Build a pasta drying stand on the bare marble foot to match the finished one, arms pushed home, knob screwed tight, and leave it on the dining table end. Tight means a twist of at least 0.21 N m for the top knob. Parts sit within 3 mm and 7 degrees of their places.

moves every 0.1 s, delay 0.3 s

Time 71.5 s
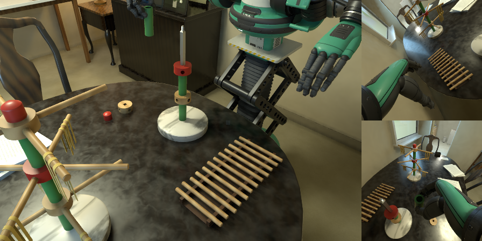C537 R476553460537586465432499427021t515528624i524564625m506563625r490543556l478542551e477533579 L580576391499600499578501563096t515512623i521394624m504394625r487393622l472396602e672540449

R534490479501500501500
R528498483
R522503487500500501500
R513509492
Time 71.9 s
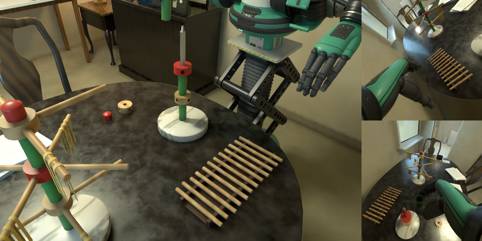C537 R491540451536587467432500427021t515528624i524564625m506563625r490543556l478542551e482524568 L580576391499600499578501563096t515512623i521394624m504394625r487393622l472396602e672540449

R507513496
R503512499500500500500
hold
hold
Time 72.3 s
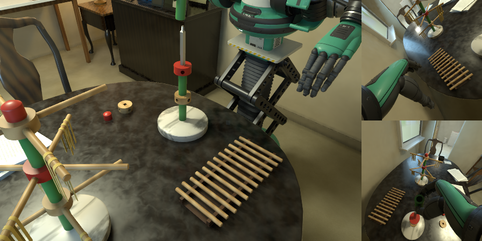C537 R501539445535588467432500427021t515528624i524564625m506563625r490543556l478542551e485520562 L581576391499600500578501563096t515512623i521394624m504394625r487393622l472396602e672540449

hold
R499508501499500497500
R498512501497500494500
R498517501497500495500
R498518501e497503506
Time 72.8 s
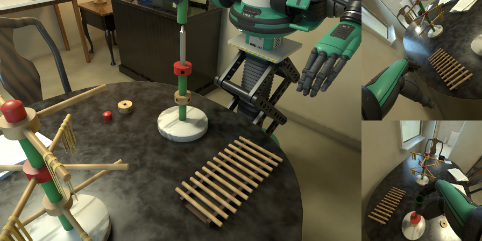C537 R501541445535588467432500427021t515528624i524564625m506563625r490543556l478542551e485521562 L580576391499600500578501563096t515512623i521394624m504394625r487393622l472396602e673540449

R500520500e498503502
R501520500e498503502
R501525500
R499529501
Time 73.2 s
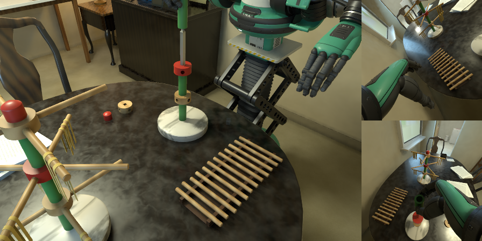C537 R501545445540585465432502427021t515528624i524564625m506563625r490543556l478542551e482524564 L580576391499600500578501563096t515512623i521394624m504394625r487393622l472396602e673540449

R499539501
R500545500
R500545500e495511501
R500539500e496509501
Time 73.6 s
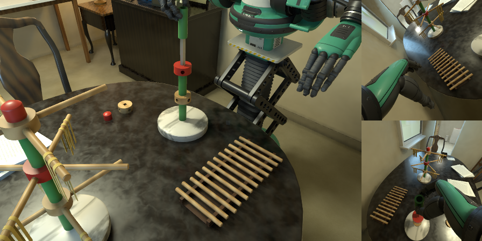C537 R501554445540585465432501427021t515528624i524564625m506563625r490543556l478542551e481526565 L581576391499600500578501563096t515512623i521394624m504394625r487393622l472396602e673540449

R500530501e497508499
R501522500e498505500
R501513500
hold
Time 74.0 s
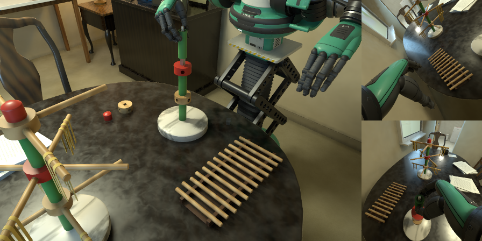C537 R501570445540585465432502427021t515528624i524564625m506563625r490543556l478542551e479531565 L580576391499600500578501563096t515512623i521394624m504394625r487393622l472396602e672540449

hold
Rt502512497i498492498m500495499
R499504501t501504499i499497499m500498499
Rt500499500i500501500m500501500
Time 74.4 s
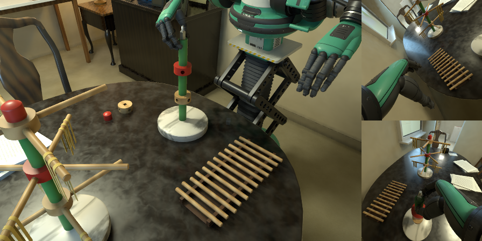C537 R501574445540585465432502427021t515528624i524564625m506563625r490543556l478542551e478532565 L580576391499600500578501563096t515512623i521394624m504394625r487393622l472396602e672540449

Rt500499500
Rt500499500i500502500m500502500
Rt500498500i500502500m500503500
Rt500495500i500506500m500506500r500499501l500499501
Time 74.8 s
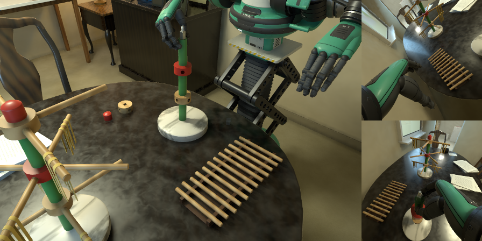C537 R501574446540585465432502427024t515526624i524565625m506564625r490543556l478542551e478532565 L580576391499600500578501563096t515512623i521394624m504394625r487393622l472396602e672540449

Rt500492500i500508500m500510500r500500503
R498500502i500507500r500498506l501498505
R495493505t500501500i500501500m500501500r500499503l501499504
R492487507t500497500i500503500m500503500r500497504
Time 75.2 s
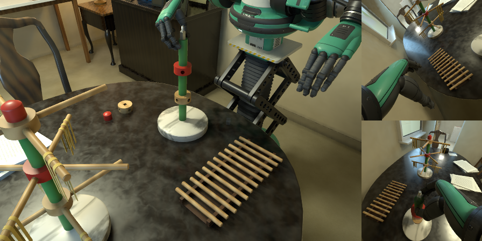C537 R501574446540585465432502427032t515523624i524570625m506569625r490543557l478541551e478532565 L580576391499600500578501563096t515512623i521394624m504394625r487393622l472396602e672540449

R490485509500501500500t500492500i500508500m500508500r500498504l501499503
R486490511500502500500t500485500i500514500m500514500
R481501514500504500500t500486500i500513500m500513500l500499502
R474515517500505500500r500501501l500500502e497503521
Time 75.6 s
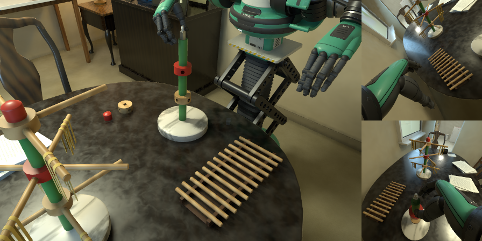C537 R498569448540585465432502427042t515518624i524575625m506576625r490540562l479540556e478532567 L580576391499600500578501563096t515512623i521394624m504394625r487393622l472396602e672540449

R467526521500506500500r500501501
R464534522501507500500
R464540521501508500500i500501500
R466544519500508501500
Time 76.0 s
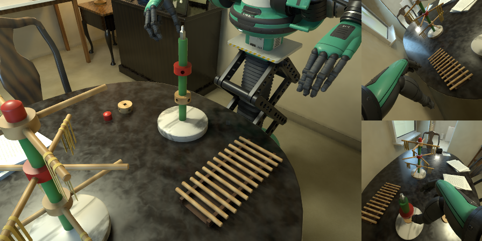C537 R489569454537585462427501431072t515503625i524590625m506590625r490540565l479539559e477532573 L581576391499600500578501563096t515512623i521394624m504394625r487393622l472396602e673540449

R469547517500508501500
R471549515501508501500e497514510
R472550513501509501500e498513506
R473551512500509501500e497517503
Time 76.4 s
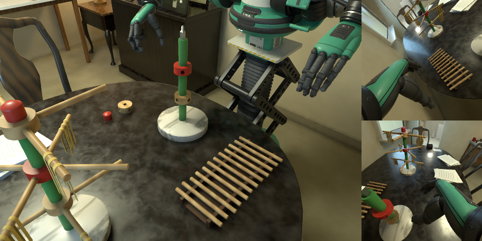C537 R474584462532585459420501440073t515502624i524591625m506590625r490540566l479539559e475539582 L580576391499600500578501563096t515512623i521394624m504394625r487393622l472396602e673540449

R474551512500509500500e497520502
R475552512500509500500e497521499
R475550512500509501500e498519498
R475553513501508501500e498521497
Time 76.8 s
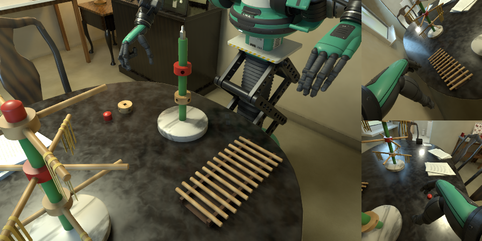C537 R462604467526586455413501450073t515502624i524591625m506590625r490540566l479539559e474546585 L581576391499600500578501563096t515512623i521394624m504394625r487393622l472396602e672541449

R473549512500508501500e499521497
R475547512500508501500e499521496
R479540510500507501500
R485533508501505501500
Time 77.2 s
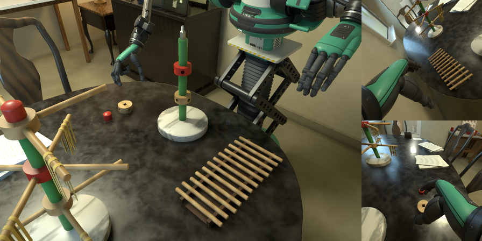C537 R452621471521586453408501460073t515502624i524591625m506590625r490540566l479539559e473554585 L580576391499600499578501563096t515512623i521394624m504394625r487393622l472396602e673540449

R489524505500504500500
R494517504500503500500
hold
hold
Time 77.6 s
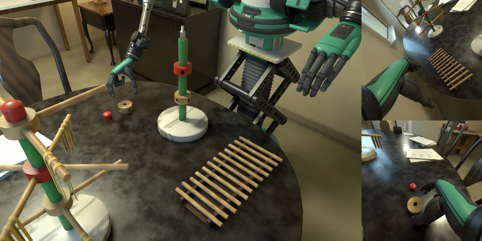C537 R442638476516586452405501469073t515502624i524591625m506590625r490540566l479539559e473562584 L580576391499600500578501563096t515512623i521394624m504394625r487393622l472396602e672540449

hold
R500506499
R501511496
R502516493
R503519491
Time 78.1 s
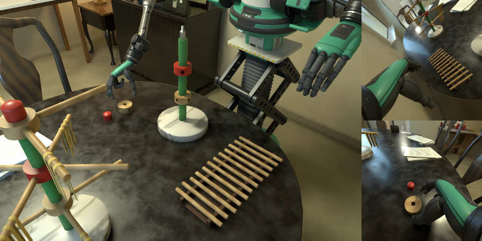C537 R441640476515586452404501471073t515502624i524591625m506590625r490540566l479539559e473564583 L580576391499600500578501563096t515512623i521394624m504394625r487393622l472396602e672540449

R502519492
R503519492
R502517494
R501512496
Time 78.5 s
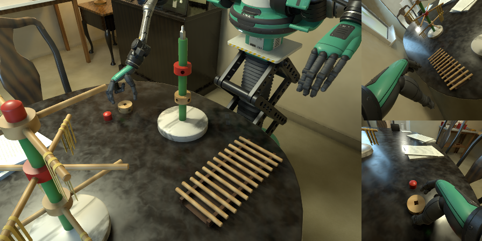C537 R442644474515586452404501471073t515502624i524591625m506590625r490540566l479539559e473566580 L580576391499600500578501563096t515512623i521394624m504394625r487393622l472396602e672540449

hold
hold
Rt500502500i500497500m500497500
Rt500505500i500495500m500495500
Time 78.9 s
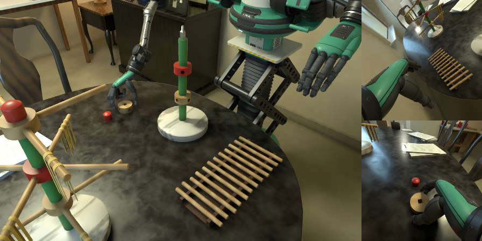C537 R443649471515586452404501471073t515502624i524591625m506590625r490540566l479539559e473570577 L580576391499600500578501563096t515512623i521394624m504394625r487393622l472396602e672540449

Ri500495500
Rt500504500i500495500m500495500
Rt500504500i500495500m500495500
Rt500504500i500495500m500495500
Rt500504500i500495500m501495500
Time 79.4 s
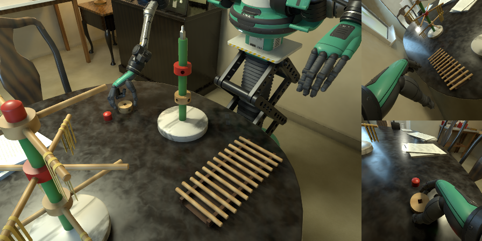C537 R443649471515586452404501471064t515507624i524586625m506586625r490540566l479539559e473570577 L580576391499600500578501563096t515512623i521394624m504394625r487393622l472396602e672540449

Rt500504500i500495500m501495500
Rt500499500i500495500m501500500
Rt500504500i500499500m500499500
Rt501512499i499497500m499496499r500500498l500501498
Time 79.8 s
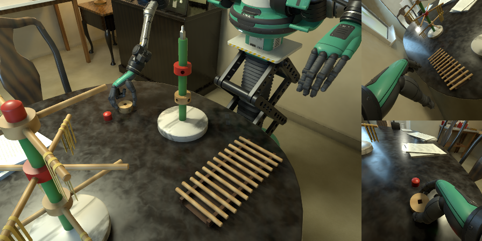C537 R443649471515586452404501471055t515510624i524580625m506580625r490540566l479539559e473570577 L580576391499600500578501563096t515512623i521394624m504394625r487393622l472396602e672540449

Rt501519498i499494499m499492498r500500497l501500497
Rt501518498i499492499l501500497
Rt501518498i499490499m500490498r500500497l501500497
Rr500500497
R500503500r500500497l500500498
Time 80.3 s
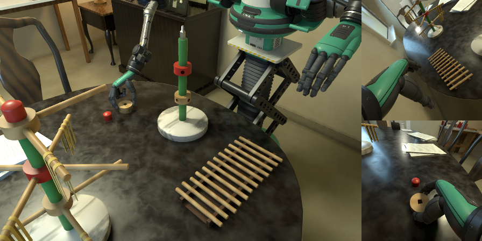C537 R443649471515586452404501471052t515512624i523579625m506579625r490540564l479539557e473570577 L580576391499600500578501563096t515512623i521394624m504394625r487393622l472396602e672540449

R501496500t501519498r500500497l500500498e499492501
R502486499e499486503
R507474495500499500500r500501497l500501498e498482503
R514465491e498480504
R519459488e499479503
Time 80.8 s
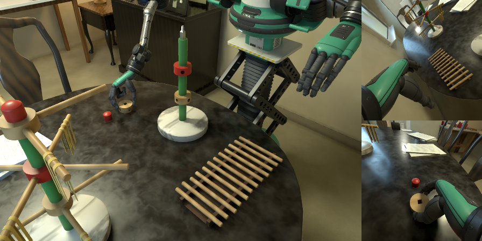C537 R443647471515586452404501471052t515512624i523578626m506579625r491540560l479539554e473569577 L580576391499600500578501563096t515512623i521394624m504394625r487393622l472396602e672540449

R521455487t500519497r499501499l500501499e500477502
R521453487e500476499
R521454488500499500500e500478498
R520453488r500502499l500501500e501478497
